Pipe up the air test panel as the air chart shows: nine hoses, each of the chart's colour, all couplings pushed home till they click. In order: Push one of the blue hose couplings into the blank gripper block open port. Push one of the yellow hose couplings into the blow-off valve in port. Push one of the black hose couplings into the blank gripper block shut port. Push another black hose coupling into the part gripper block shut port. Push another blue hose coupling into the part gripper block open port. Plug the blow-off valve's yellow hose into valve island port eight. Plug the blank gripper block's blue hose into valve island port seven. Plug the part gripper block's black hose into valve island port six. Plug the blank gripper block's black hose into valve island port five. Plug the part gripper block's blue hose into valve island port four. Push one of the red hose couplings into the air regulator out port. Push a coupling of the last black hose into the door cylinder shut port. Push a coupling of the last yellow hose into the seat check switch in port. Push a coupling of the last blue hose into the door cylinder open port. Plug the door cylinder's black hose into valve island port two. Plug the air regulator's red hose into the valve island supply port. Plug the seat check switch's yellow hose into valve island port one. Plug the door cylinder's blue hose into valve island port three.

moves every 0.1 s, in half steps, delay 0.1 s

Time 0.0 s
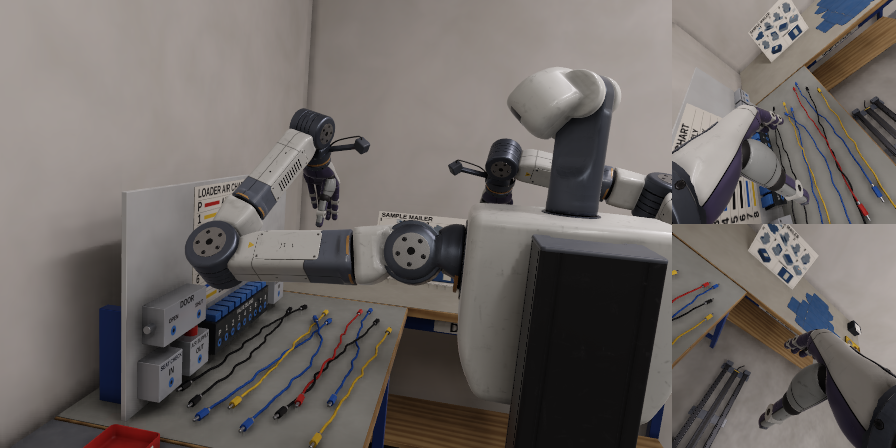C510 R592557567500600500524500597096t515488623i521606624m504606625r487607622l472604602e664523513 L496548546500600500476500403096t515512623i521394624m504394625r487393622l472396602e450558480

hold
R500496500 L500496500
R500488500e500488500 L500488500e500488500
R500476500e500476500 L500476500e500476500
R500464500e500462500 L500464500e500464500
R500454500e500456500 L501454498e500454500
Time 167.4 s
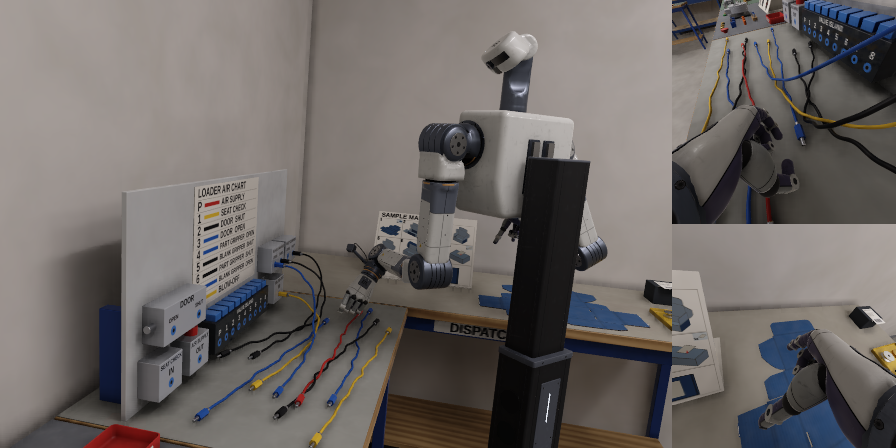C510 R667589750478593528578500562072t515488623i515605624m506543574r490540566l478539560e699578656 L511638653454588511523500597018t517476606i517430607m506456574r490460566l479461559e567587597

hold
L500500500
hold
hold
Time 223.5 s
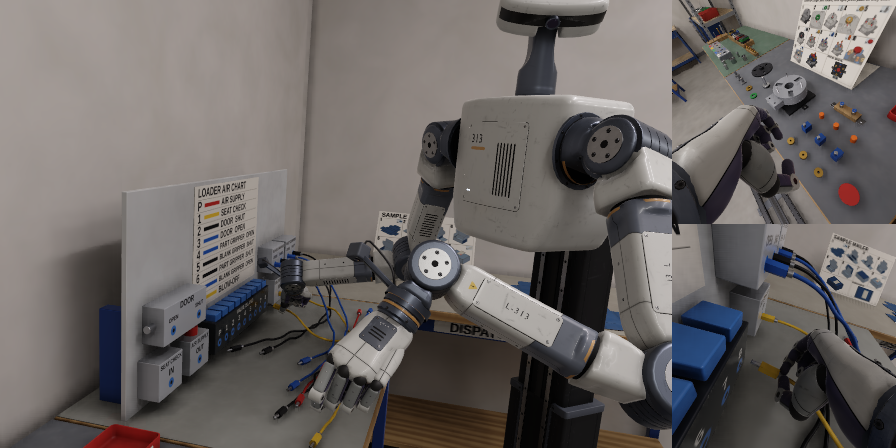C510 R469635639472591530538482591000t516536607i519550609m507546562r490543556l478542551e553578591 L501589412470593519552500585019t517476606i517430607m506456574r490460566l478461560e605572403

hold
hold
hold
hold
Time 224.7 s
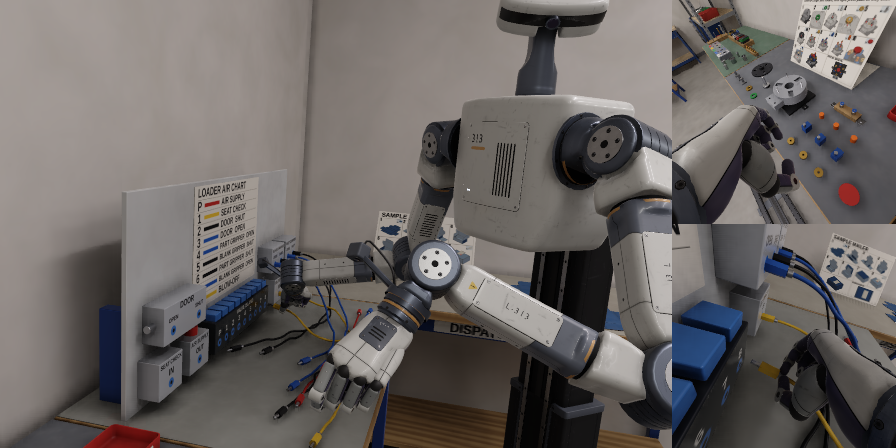C510 R469635639472591530538482591000t516536607i519550609m507546562r490543556l478542551e553578591 L501589412470593519552500585019t517476606i517430607m506456574r490460566l478461560e605572403

hold
hold
hold
hold
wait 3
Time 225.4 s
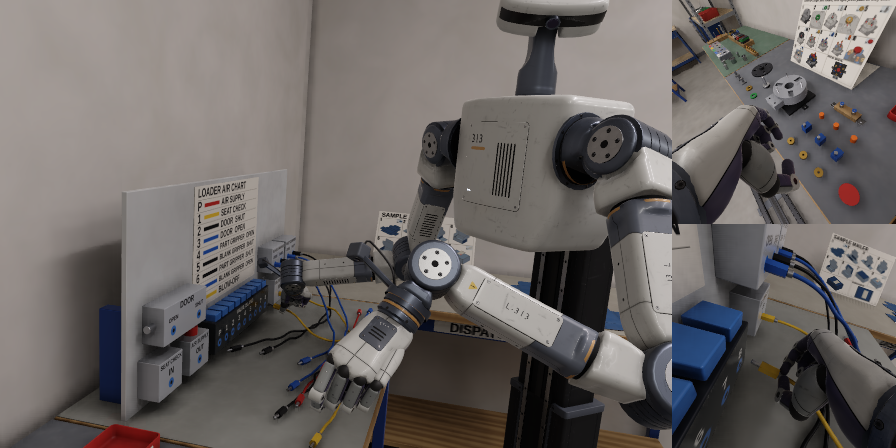C510 R469635639472591530538482591000t516536607i519550609m507546562r490543556l478542551e553578591 L501589412470593519552500585019t517476606i517430607m506456574r490460566l478461560e605572403

hold
hold
hold
hold
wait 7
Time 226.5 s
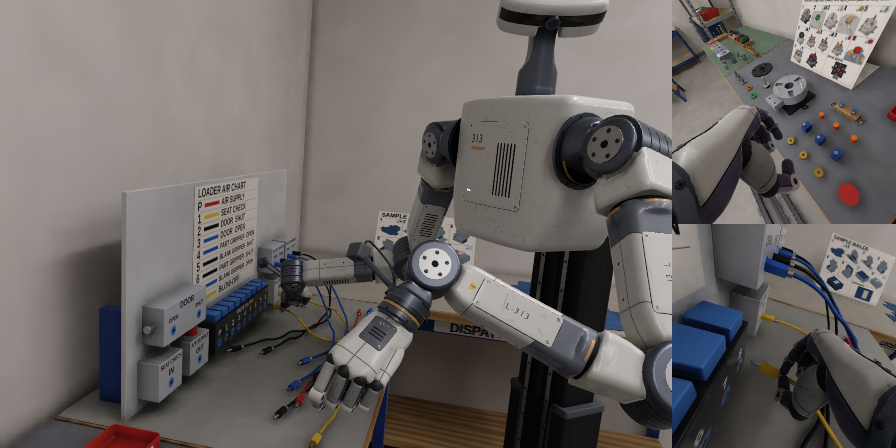C510 R469635639472591530538482591000t516536607i519550609m507546562r490543556l478542551e553578591 L501589412470593519552500585019t517476606i517430607m506456574r490460566l478461560e605572403

R494502498500496500500
R488502495500492500500
R487502494500490500500
R490500496499492502500
R494500498
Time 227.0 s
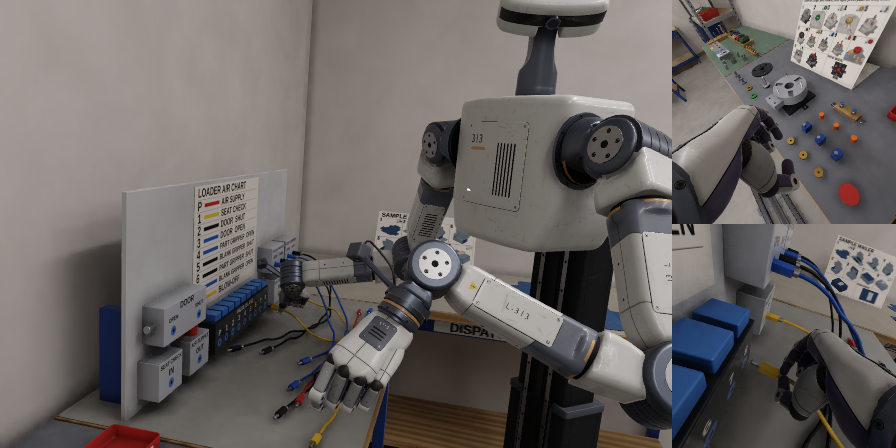C510 R467635638471591528535482592000t516536607i519550609m507546562r490543556l478542551e553578591 L501589412470593519552500585019t517476606i517430607m506456574r490460566l478461560e605572403

R498500499500498500500
hold
hold
hold
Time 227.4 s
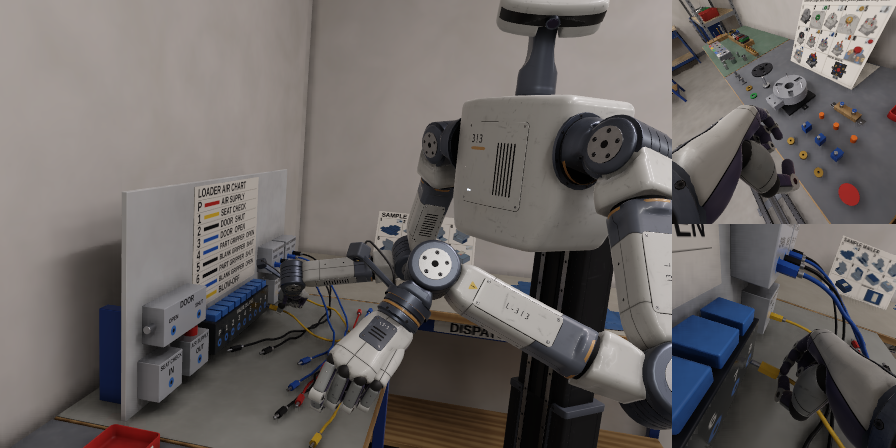C510 R466635637470591528533483593000t516536607i519550609m507546562r490543556l478542551e553578591 L501589412470593519552500585019t517476606i517430607m506456574r490460566l478461560e605572403

R499500502
R497500503
R495498503
R493498502
R493498502
R493500505
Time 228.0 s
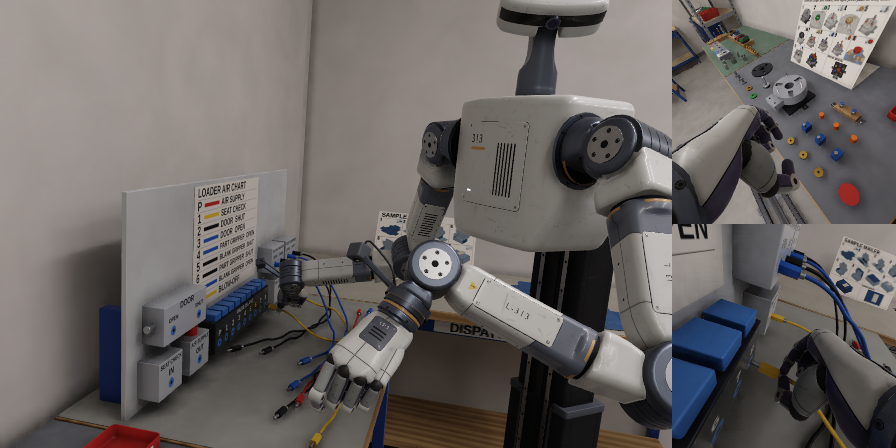C510 R465635638470591528533483593000t516536607i519550609m507546562r490543556l478542551e552578591 L501589412470593519552500585019t517476606i517430607m506456574r490460566l478461560e605572403

R493498508
R493496508
R493494505t504516491i504485488
Rt504519489i504483486
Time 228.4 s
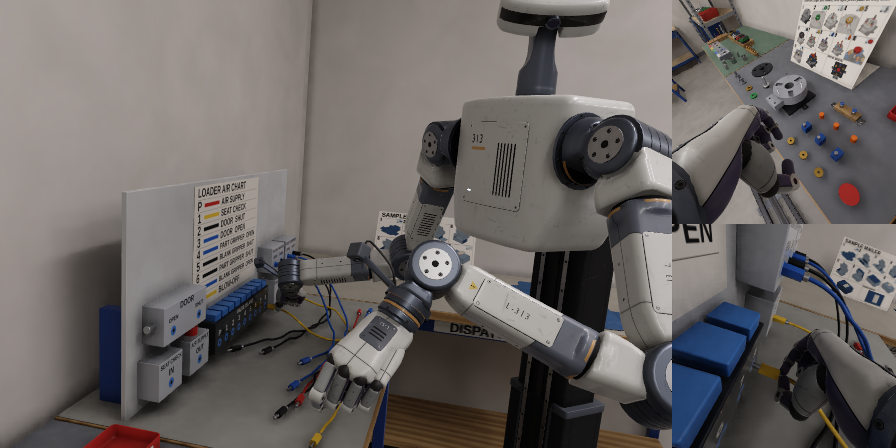C510 R464635639470591527533483593000t516536607i519550609m507546562r490543556l478542551e551577592 L501589412470593519552500585019t517476606i517430607m506456574r490460566l478461560e605572403

Rt505521487i505481484
Rt505523484i505479481
Rt505525482i506478479
R495498503t506527480i507476477
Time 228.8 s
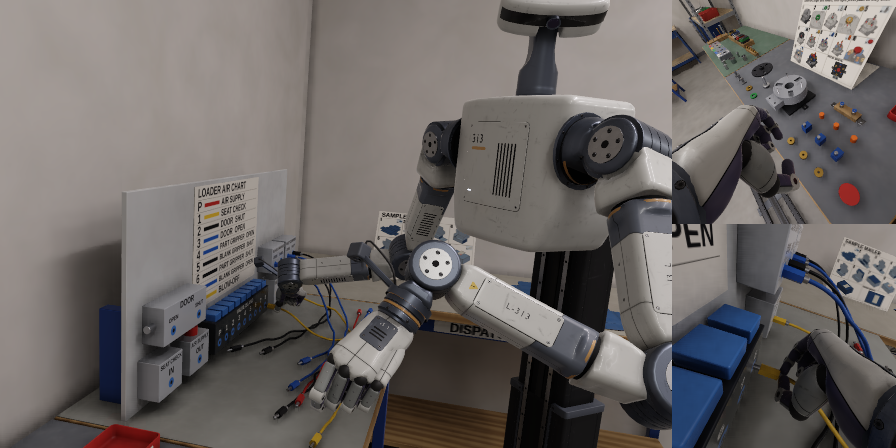C510 R464635639470591527533483593000t516536607i519550609m507546562r490543556l478542551e551577592 L501589412470593519552500585019t517476606i517430607m506456574r490460566l478461560e605572403

R489496506
R482494508
R475494507
R473496506
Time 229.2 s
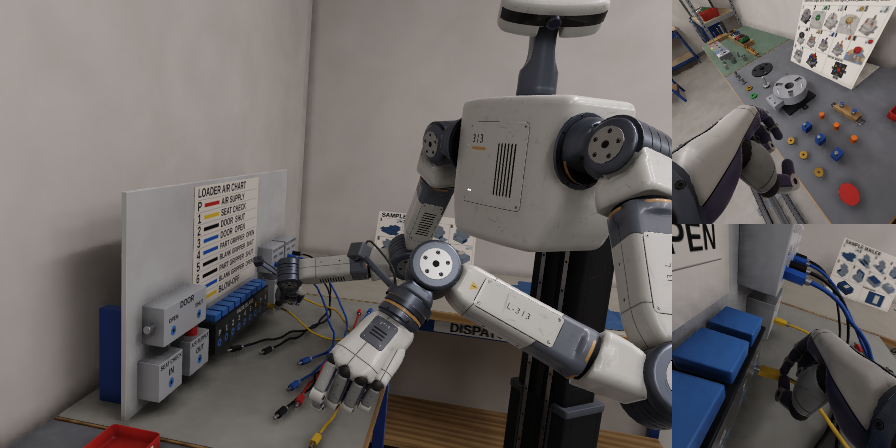C510 R463634640470591528533483593000t516536607i519550609m507546562r490543556l478542551e550577592 L501589412469593519552500585019t517476606i517430607m506456574r490460566l478461560e605572403

R469496505
R468496506
hold
R476498503
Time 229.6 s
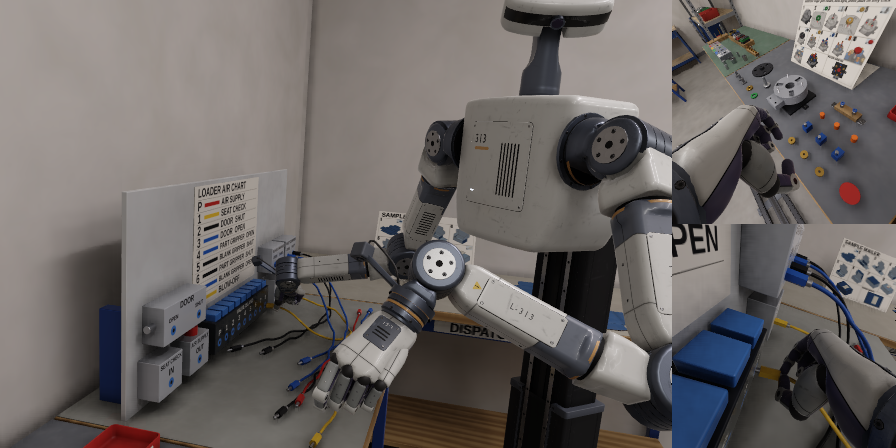C510 R463634640471592528533483593000t516537607i519551609m507546562r490543556l478542551e548577592 L502589412469593519552500585019t517476606i517430607m506456574r490460566l478461560e605572403

R489498501
R494498500
R496500502
hold
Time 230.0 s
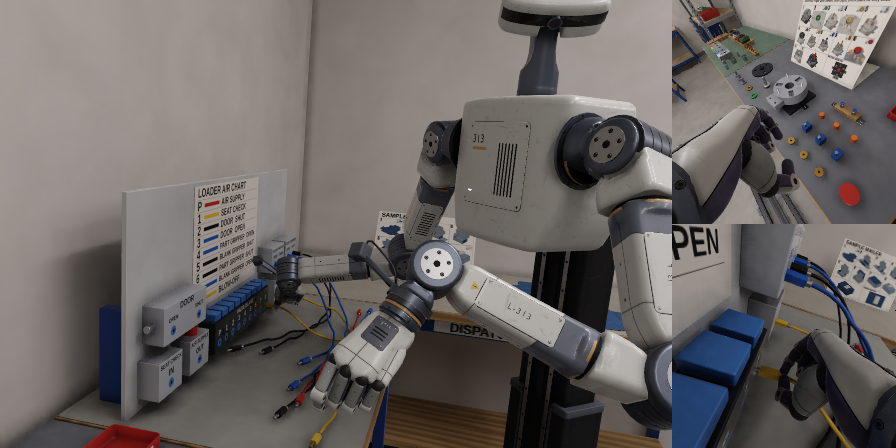C510 R463634640470591527532483593000t516537607i519550609m507546562r490543556l478542551e550577592 L501589412469593519552500585019t517476606i517430607m506456574r490460566l478461560e605572403

hold
R485496502
R475496504
R469496505
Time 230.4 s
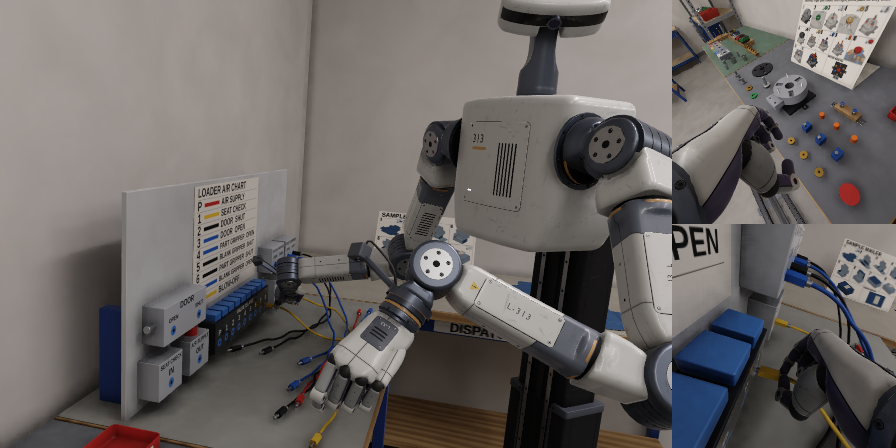C510 R463634640470591528533483593000t516537607i519550609m507546562r490543556l478542551e549577592 L501589412469593519552500585019t517476606i517430607m506456574r490460566l478461560e605572403

R465498504
R466500508
R474502509
hold
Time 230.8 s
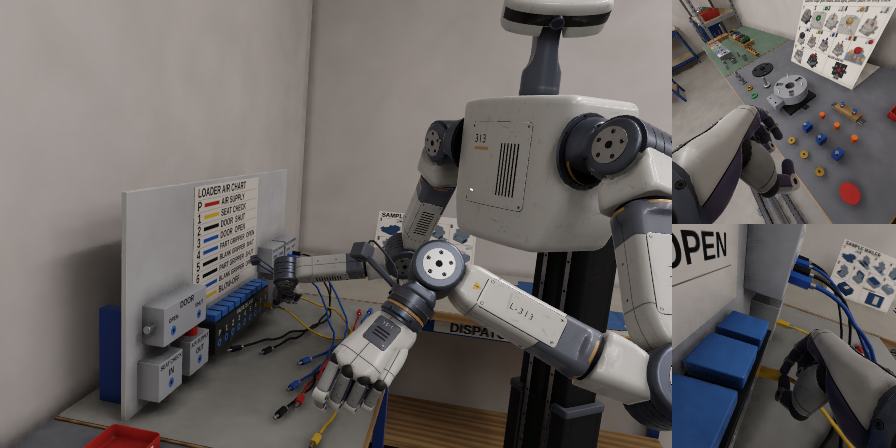C510 R462634640471592528533482593000t516537607i519551609m507546562r490543556l478542551e547577592 L502589412469593519552500585019t517476606i517430607m506456574r490460566l478461560e605572403

R476500506
R487500502
R500500500
R503502500
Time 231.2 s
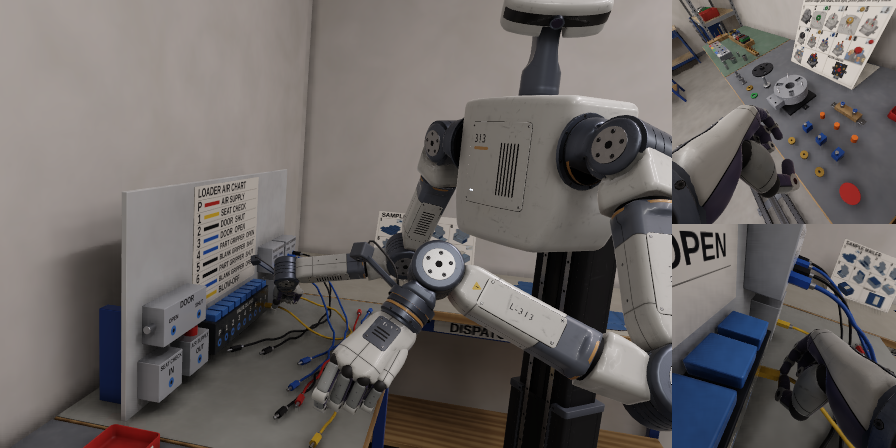C510 R462634640470591528533483593000t516537607i519550609m507546562r490543556l478542551e548577592 L502589412469593519552500585019t517476606i517430607m506456574r490460566l478461560e605572403

hold
hold
hold
Rt505523484i505478481
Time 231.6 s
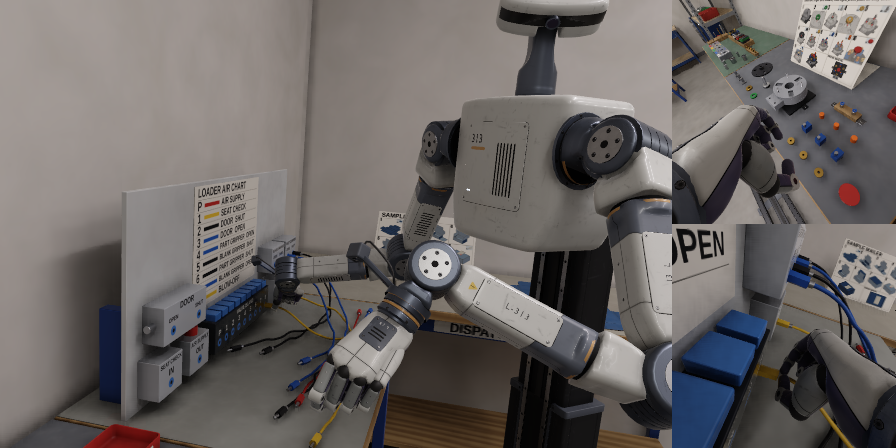C510 R462634640470591527532483593000t516537607i519550609m507546562r490543556l478542551e549577592 L501589412470593519552500585019t517476606i517430607m506456574r490460566l478461560e605572403

Rt504519488i504482485m500500499r500501498l500501499
Rt504517490i504484487
Rt503511493i502492491m500499502r500499501l500500501
R502500501t502499498i499507497m500497507r500497506l501497504
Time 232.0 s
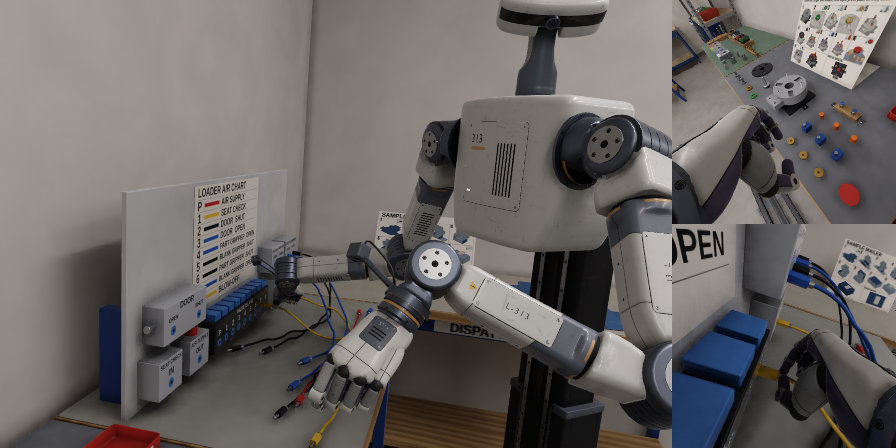C510 R462634640470591527533483593000t516536607i519550609m507546561r490544555l478543550e549577592 L501589412470593519552500585019t517476606i517430607m506456574r490460566l478461560e605572403

Rt501489501i498518499m499499511r500497508l501497509
Rt501487500i497519500m499500509
Rt500487500i498513501
Rt500495499m500500502r500500502
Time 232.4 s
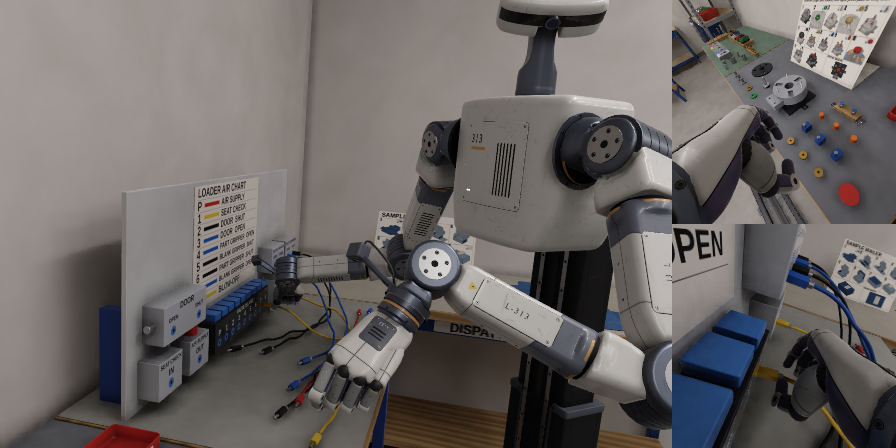C510 R462634640470591528533483593012t517528607i517566608m506544572r490541562l478539557e549577592 L501589412470593519552500585019t517476606i517430607m506456574r490460566l478461560e605572403

Rt500499500m500500502r500500502l500500501
Ri500499500r500500502
R500496503t500501500r500500502
R503492505e505496512
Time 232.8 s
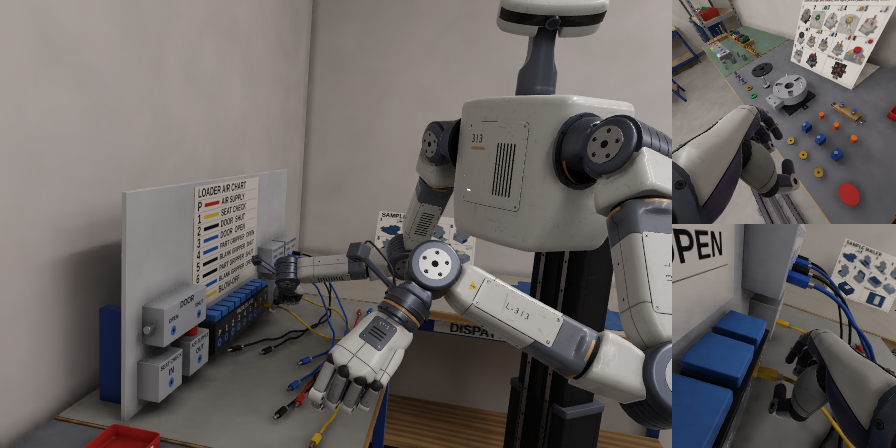C510 R462634640470591528533483593019t517523606i517570608m506544575r490541565l478539559e549577592 L501589412470593519552500585019t517476606i517430607m506456574r490460566l478461560e605572403

R509484508l501500500
R513476509
R520464510
R529456504
